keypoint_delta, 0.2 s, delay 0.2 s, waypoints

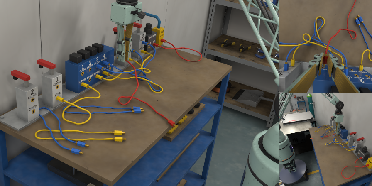R -12 688 1574, 1 100 -2, -57 -1 -82, 15. Base. Camera 823, 4 48 87, 100 -9 0

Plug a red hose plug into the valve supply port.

R482561516490500493508502518 B500500501
